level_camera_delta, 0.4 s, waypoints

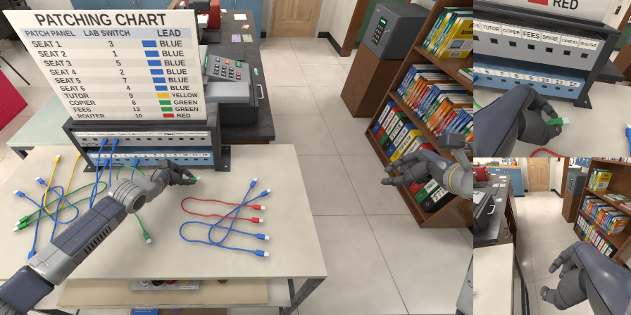R 371 434 346, -45 85 28, 53 0 85, 15, tips 15 25 124, 15 68 125, 6 43 74, -10 40 66, -22 39 59. L -152 599 460, 65 72 23, 36 -2 -93, 1, tips 15 -35 125, 17 -58 126, 7 -45 62, -10 -42 56, -22 -42 51. Base. Head 0 47. Camera 1493, 0 73 68, 100 0 0

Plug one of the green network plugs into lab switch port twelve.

R501500500t500500500i500499500m500500500r500500500l500500500 L512491505499466502499t503471488i505529486m500500500r500500500l500500500 B500500500 E499500
